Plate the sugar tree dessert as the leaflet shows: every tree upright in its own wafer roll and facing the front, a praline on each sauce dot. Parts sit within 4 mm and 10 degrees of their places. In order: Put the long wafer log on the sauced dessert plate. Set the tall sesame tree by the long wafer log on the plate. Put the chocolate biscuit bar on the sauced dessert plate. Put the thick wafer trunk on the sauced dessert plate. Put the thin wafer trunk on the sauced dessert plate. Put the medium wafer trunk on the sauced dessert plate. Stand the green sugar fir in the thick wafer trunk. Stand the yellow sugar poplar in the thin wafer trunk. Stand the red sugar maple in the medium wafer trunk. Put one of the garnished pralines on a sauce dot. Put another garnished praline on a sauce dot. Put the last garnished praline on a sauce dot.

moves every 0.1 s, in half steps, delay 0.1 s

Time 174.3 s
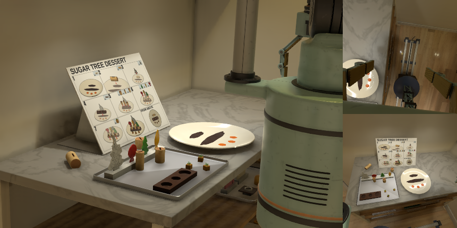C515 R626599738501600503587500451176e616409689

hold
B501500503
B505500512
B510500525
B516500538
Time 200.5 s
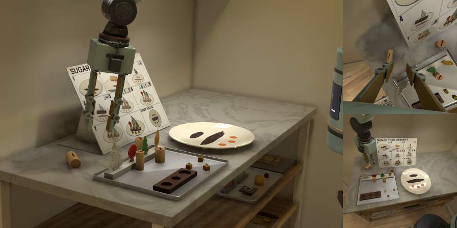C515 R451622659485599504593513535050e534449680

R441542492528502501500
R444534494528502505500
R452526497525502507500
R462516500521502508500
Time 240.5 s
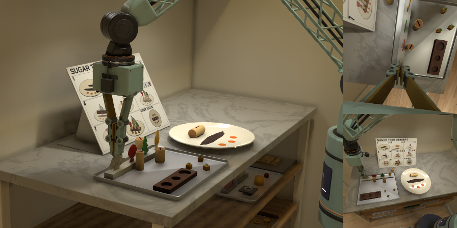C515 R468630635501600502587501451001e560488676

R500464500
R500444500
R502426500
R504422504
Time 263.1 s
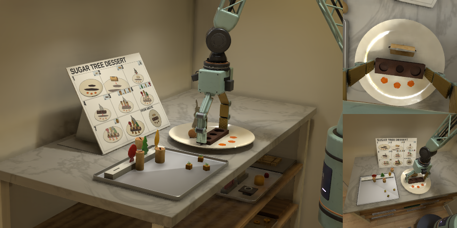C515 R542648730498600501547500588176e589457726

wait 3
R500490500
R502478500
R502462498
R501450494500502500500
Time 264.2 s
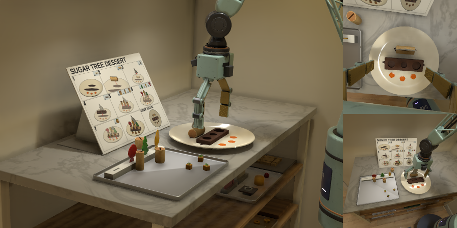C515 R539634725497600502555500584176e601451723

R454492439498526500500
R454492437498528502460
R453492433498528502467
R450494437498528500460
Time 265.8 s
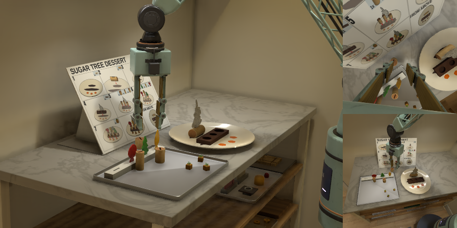C515 R486631704500600503596499526049e572468713

R473522493
R490524499
R500516500
hold
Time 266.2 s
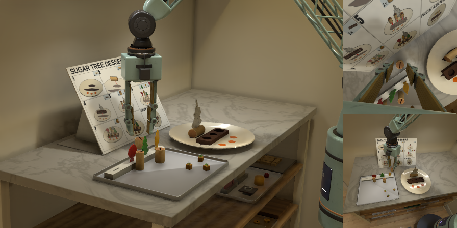C515 R480635703500600503596499527049e566473711

hold
hold
R500506500500500500503
R500512500500500500497
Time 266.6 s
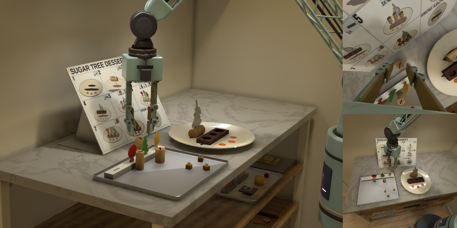C515 R481635703499600503596501527049e567473711

R500518498
R500516498500498500495
R500518498
R500518500
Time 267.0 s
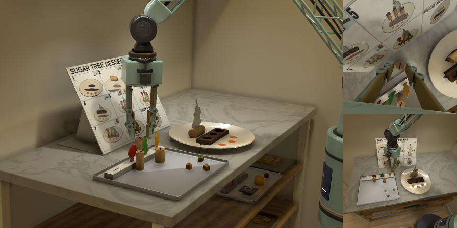C515 R481639703499600503596500527045e565475711

R500518500
R500516500
R500510498500500502503
R500502498500500502503
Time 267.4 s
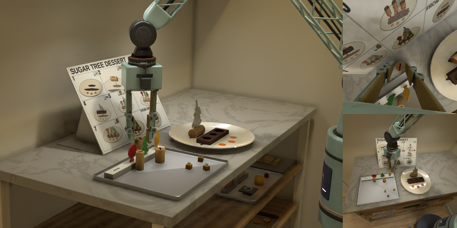C515 R481643703499600503596500528045e563476711

R500498500500500500503
R500500500500500500495
hold
hold
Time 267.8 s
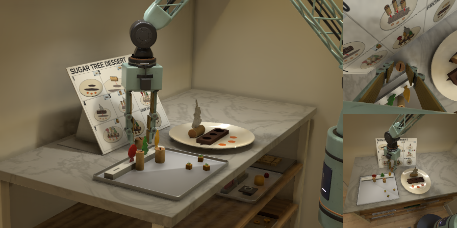C515 R481643703498600503596501528042e563476711

hold
R500500500500500500489
hold
hold
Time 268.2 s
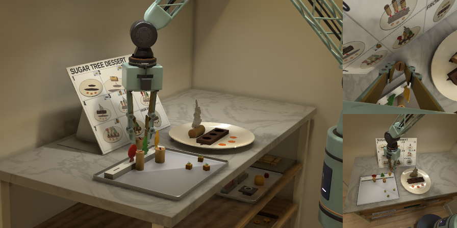C515 R481643703498600503596501528034e563476711

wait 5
R502488500
R502476500
R504460500500502500500
R508452503500504498500
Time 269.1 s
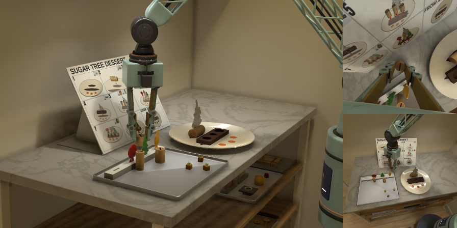C515 R481639703498600503596501527034e565475711

R531456511500514498500
R554468522500524498500
R572486526500528500500
R576496522500530498500
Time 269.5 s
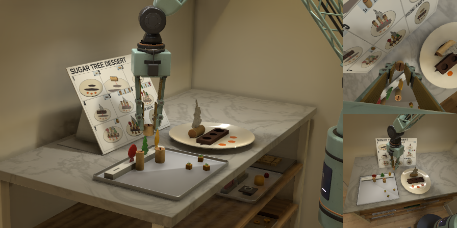C515 R489631705499600503599501515034e573468713

R579500512500532498500
R578500504500534498500
R579496494500534496500
R576496488500534496500
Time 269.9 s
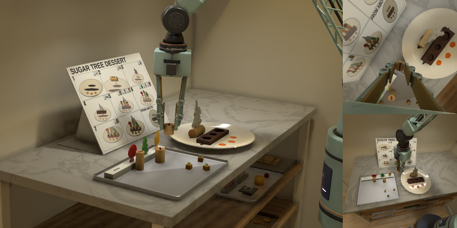C515 R507631707498600503600502490034e583461714

R576498484500534496500
R574500486500534498500
R575502494500532498500
R578500504500530496500
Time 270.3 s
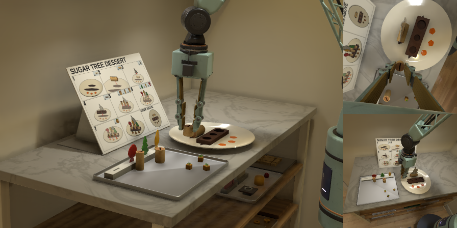C515 R523631704499600503594502465034e593455713

R567500529498522496500
R555500552498512496500
R543498567
R535498570
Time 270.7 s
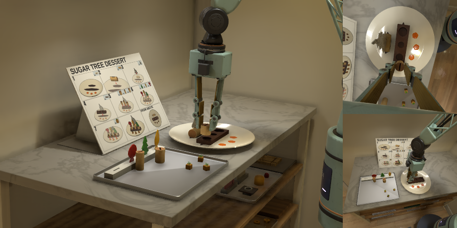C515 R537631711500600503588501452034e602451716

R533500574
R534498576
R536496576
R535498574504500498500
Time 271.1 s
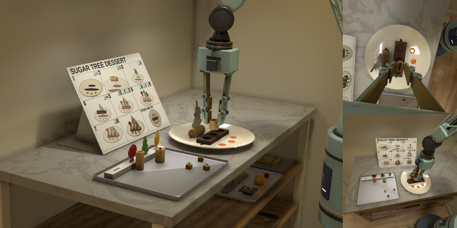C515 R545630726500600501588500452034e607448724

R528506563
R521514550
R507524529
R499526512
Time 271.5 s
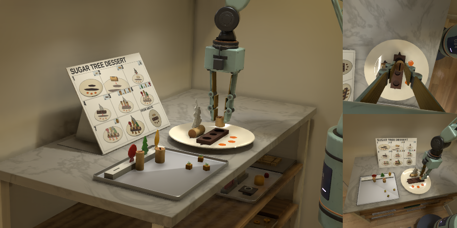C515 R550632739500600501588501452034e609447731

R496516502
R498504502
hold
hold
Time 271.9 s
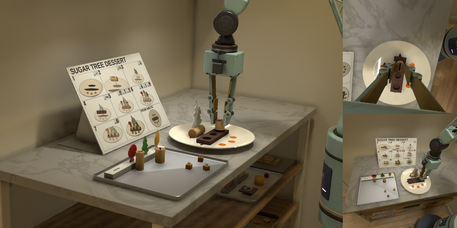C515 R550635739501600503588501452034e605449732

R498502500
R498506502
R498508504
R498506504
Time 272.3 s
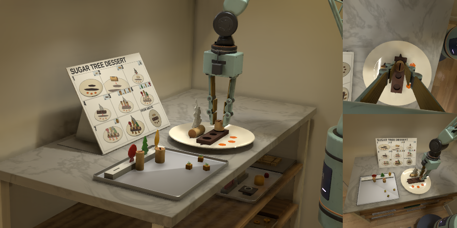C515 R550636740501600503588501452034e605449732

hold
hold
hold
R502502500
hold
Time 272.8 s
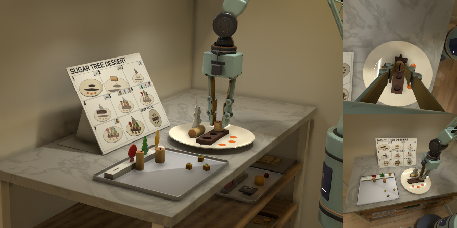C515 R549636740501600503588501452034e604450732

R500500500
hold
hold
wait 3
R504498500
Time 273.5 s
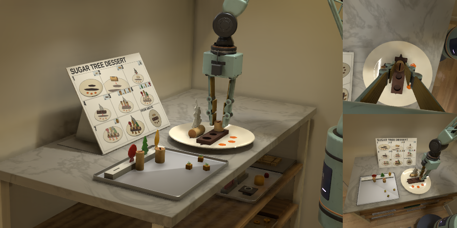C515 R549636740501600503588501452034e604450732

R504496498
hold
R500500500
hold
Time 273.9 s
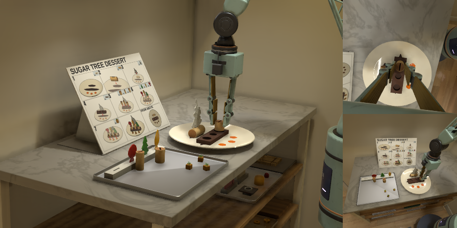C515 R550636740501600503588501452034e604449732

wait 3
R500502500
hold
R500502498
R500502498
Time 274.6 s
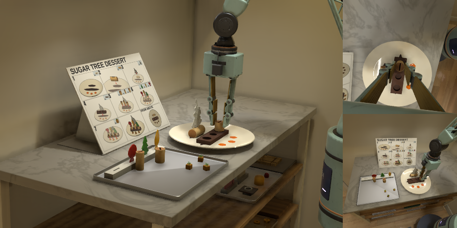C515 R550636740501600503588501452034e604450732

R500504500
hold
R500504500
R500504500
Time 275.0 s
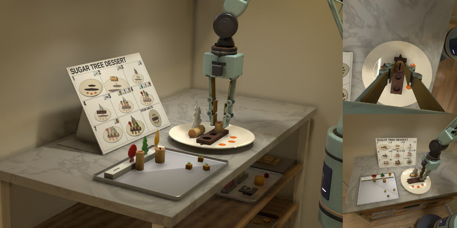C515 R550637740501600503588501452034e603450732

R500504500
R500504500
R498504500
R498504500
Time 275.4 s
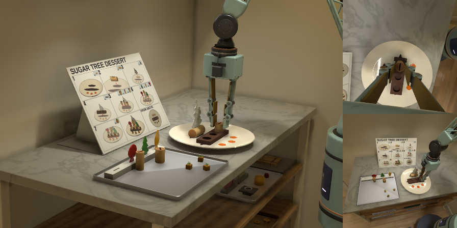C515 R550638740501600503588501452034e603450732

R500502500
hold
hold
R500502502
hold
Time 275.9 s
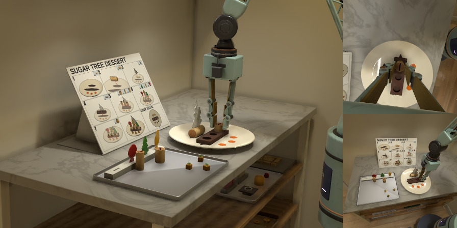C515 R550638740501600503588501452034e602451732

R500502500
hold
R500502500
hold
R500500500
hold
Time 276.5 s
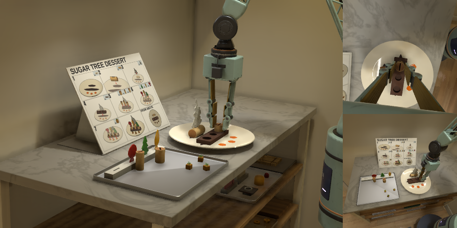C515 R550639740501600503588501452034e601451732

hold
hold
hold
hold
R500500500500500500509
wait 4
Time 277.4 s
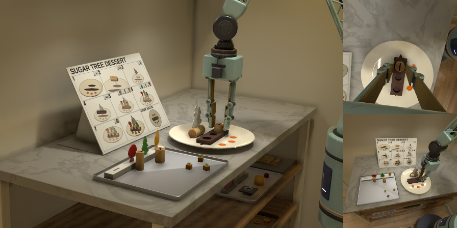C515 R550639740501600503588501452043e601451732

hold
R502488500
R502472500
R501454494
R495448485500496500500
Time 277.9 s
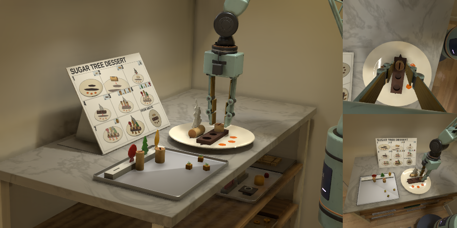C515 R550635740501600503588501452043e604449732

R486456460500488500500
R473474433498482500500
R468488418498478498500
R468492416498476498500
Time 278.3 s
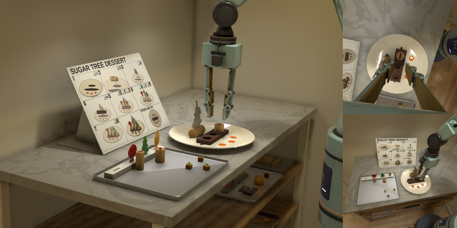C515 R546627730500600504592501461043e612446727

R468496416498474500500
R462498418496472500503
R458500423496468500500
R451500431494466501495
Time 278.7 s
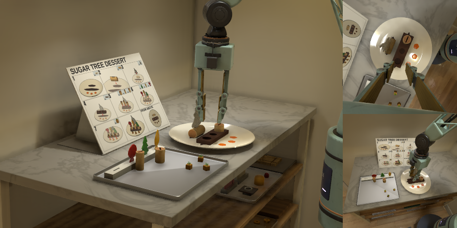C515 R538625713500600505598501480046e608448718

R451500433494466501500
R451498433496466502500
R451498433496466500500
R453498435496466500500
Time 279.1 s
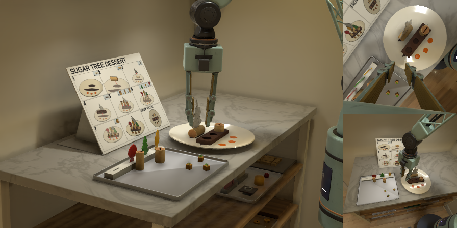C515 R528625699500600504600500506040e602451711

R452498437496466502500
R452498437498466504497
R452498437498466502500
R454500437498466502500
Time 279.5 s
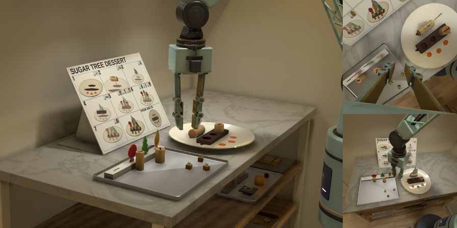C515 R517624686499600504595500531037e595455704

R452500439496466502500
R452498439496466502500
R450500439498466502500
R452498437498466502500
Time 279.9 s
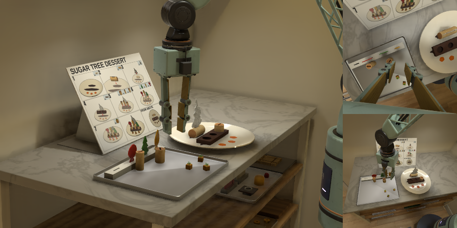C515 R506624673499600503584499554037e588460698

R450498437498466502500
R446500436498468502500
R440500435498474502500
R436502441498480504500
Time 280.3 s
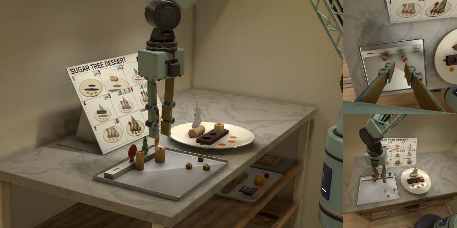C515 R495623659499600503568499573037e581466690

R438510455
R451520469
R469528485496500502500
R488528495
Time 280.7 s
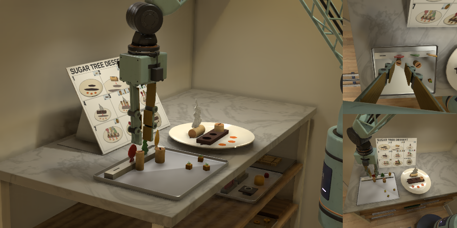C515 R483626650498600502563499577037e572474684

R500518502498500504500
R502506500
hold
hold
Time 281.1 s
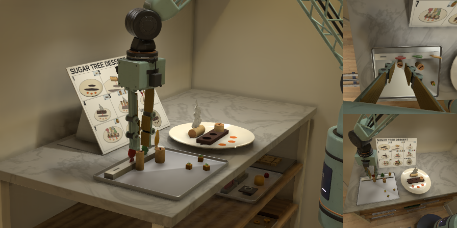C515 R482629650498600501563501578037e570476683

hold
R500508500500500500503
R500516500500500500497
R500522498
R500518498500500500492
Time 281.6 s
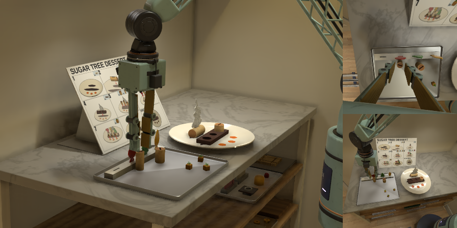C515 R482631650497600501563501578041e570476683

R500518498
R500518498
R500518498
R500518500
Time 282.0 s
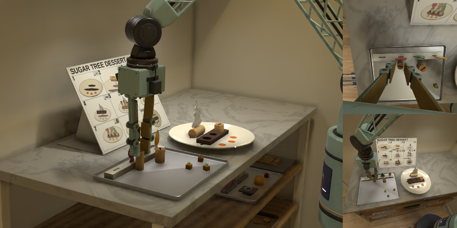C515 R482635650498600501563501578033e568478682

R500512500
R500504500500500500503
R500498500500500500503
R500500500500500500503
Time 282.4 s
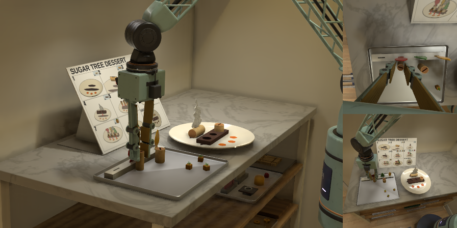C515 R482637650498600501563500578033e567479682

R500500500500500500497
hold
hold
hold
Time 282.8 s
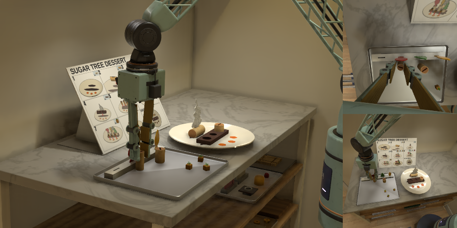C515 R482637650498600501563500578032e567479682

R500500500500500500490
hold
hold
hold
R500500500500500500497
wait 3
R500490500
R502476500
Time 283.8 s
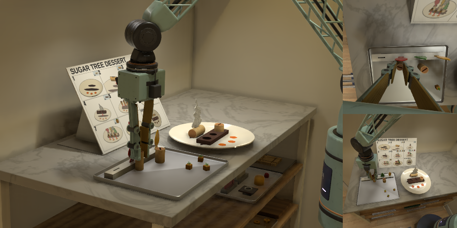C515 R482637650498600501563501578024e567479682

R506460501
R514452503
R537460512500494500500
R562474519500490500500
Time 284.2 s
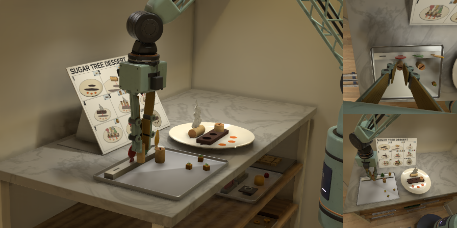C515 R484630650497600501563501578024e571475683

R574486526500488500500
R575492534500488498500
R565498547500490498500
R554500558502492496500
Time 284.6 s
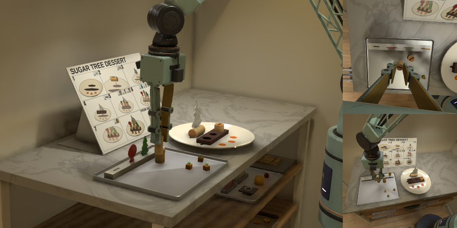C515 R498626655496600501556502583024e582466687

R545498567502492496500
R541500571500492496500
R539500574500494496500
R539500574502494496500
